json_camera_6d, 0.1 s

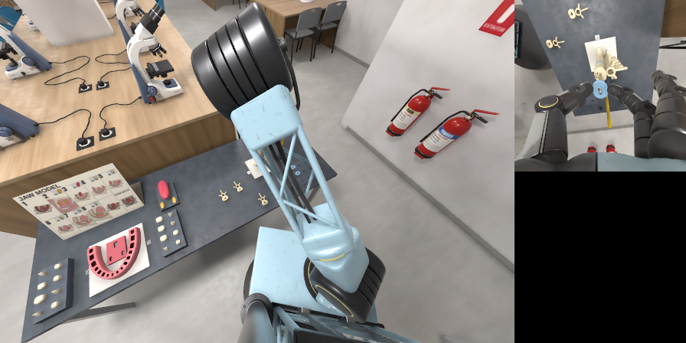R 20 -233 883, 0 55 84, -26 -81 53, 23, tips 0 -24 175, 30 94 176, 0 22 177, -30 94 176. Camera 997, 0 -54 -84
{"arm": {"position": [0.020, -0.233, 0.883], "rotation": [-0.965, 0.219, -0.143, -0.261, -0.809, 0.527], "gripper": 0.023, "thumb": [0.000, -0.024, 0.175], "index": [0.030, 0.094, 0.176], "middle": [0.000, 0.022, 0.177], "ring": [-0.030, 0.094, 0.176]}}

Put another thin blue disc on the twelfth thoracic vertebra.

{"arm": {"position": [0.020, -0.229, 0.889], "rotation": [-0.966, 0.218, -0.142, -0.260, -0.810, 0.526], "gripper": 0.009, "thumb": [0.000, -0.012, 0.171], "index": [0.030, 0.095, 0.176], "middle": [0.000, 0.004, 0.170], "ring": [-0.030, 0.094, 0.176]}}
